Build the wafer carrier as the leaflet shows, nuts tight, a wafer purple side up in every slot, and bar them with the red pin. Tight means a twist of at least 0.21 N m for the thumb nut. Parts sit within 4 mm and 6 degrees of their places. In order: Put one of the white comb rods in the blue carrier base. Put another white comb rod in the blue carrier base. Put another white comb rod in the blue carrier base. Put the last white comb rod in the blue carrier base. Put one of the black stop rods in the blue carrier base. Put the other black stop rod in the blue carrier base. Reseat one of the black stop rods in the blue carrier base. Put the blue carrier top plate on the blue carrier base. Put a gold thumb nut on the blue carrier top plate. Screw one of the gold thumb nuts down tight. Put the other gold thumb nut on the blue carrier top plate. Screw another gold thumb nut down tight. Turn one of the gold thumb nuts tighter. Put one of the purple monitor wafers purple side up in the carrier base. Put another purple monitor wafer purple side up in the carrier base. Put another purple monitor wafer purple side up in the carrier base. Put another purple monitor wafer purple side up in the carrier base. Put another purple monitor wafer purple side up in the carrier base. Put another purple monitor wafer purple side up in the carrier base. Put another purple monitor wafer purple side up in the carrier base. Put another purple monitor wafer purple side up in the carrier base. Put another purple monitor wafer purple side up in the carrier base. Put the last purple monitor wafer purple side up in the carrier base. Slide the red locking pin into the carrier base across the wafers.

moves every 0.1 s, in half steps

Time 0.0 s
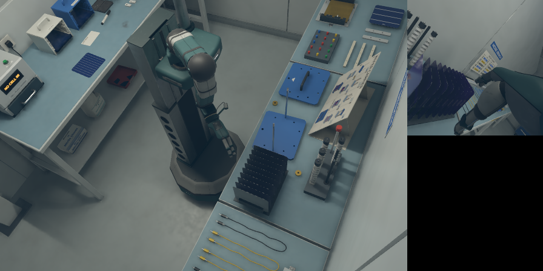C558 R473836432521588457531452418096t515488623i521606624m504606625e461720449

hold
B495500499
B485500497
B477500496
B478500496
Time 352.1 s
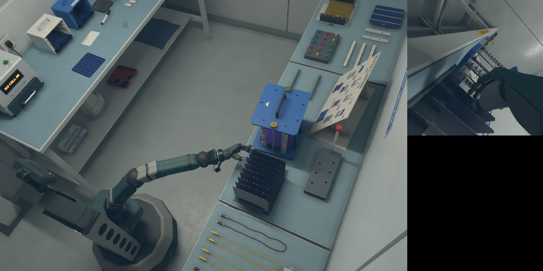C558 R498870436588500453547500588010t515535624i524559626m506560625e352877421

hold
Rt500505500i500494500m500495500
hold
Rt500505500i500493500m500495500
Rt500505500i499495499m500495500
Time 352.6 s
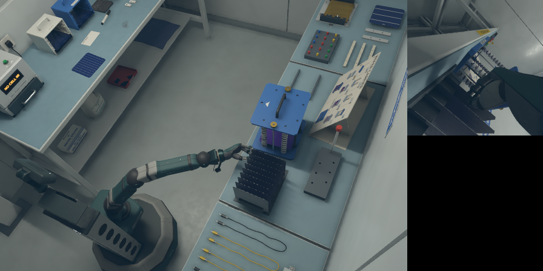C558 R498870436588500453547500588000t515540625i524553626m506554625e352877421

Rt500504499m500498500
Rt501512495i498493497m500495497
Rt502520491i497490496m499492495
Rt503521490i497489495m499491494
Rm499491495
R500496500t503520491
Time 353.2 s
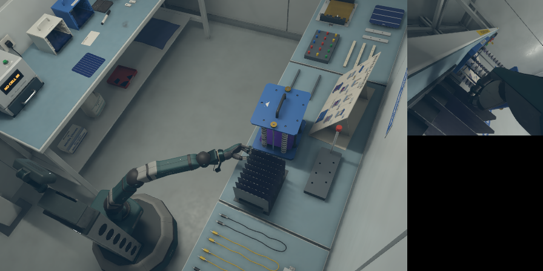C558 R498870436588500453547500588000t515542624i523552625m506552624e352877421

R500484500
R500470500m500492496
R500454500
R493444502497500500500
R471454512497498500500
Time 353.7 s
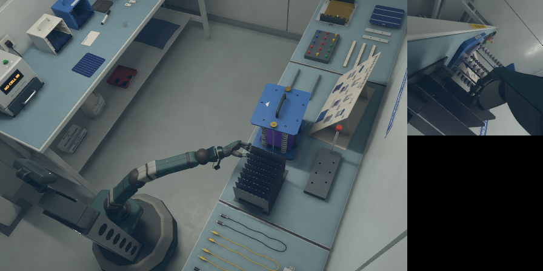C558 R498862436588500453547500588000t515542624i524552625m507552624e353878422

R442468523500496500500
R416482535501492499500
R399488539500492500500
R393494542499490501500
R393494542501490501500
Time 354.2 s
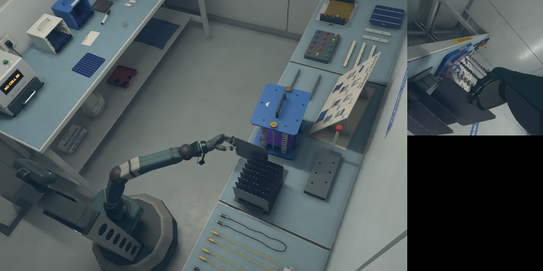C558 R476857445591499459541501591000t515542624i523552625m507552624e332865421

R399494542501490501500
R407494535501490501500
R425492519506494500500
R440490498515498498500
R443486465536502492500
